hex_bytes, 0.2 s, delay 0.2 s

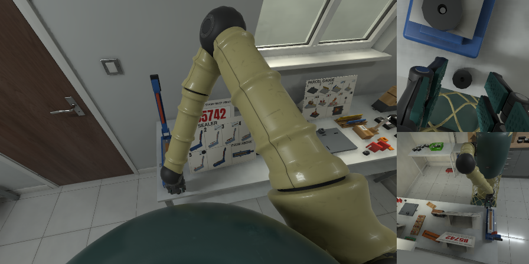R -109 781 299, -2 99 13, 98 0 18, 46. Base. Head -8 49. Camera 849, 0 76 65, 100 0 0

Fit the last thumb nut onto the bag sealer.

7E880C85C8008008008FD800800800800800
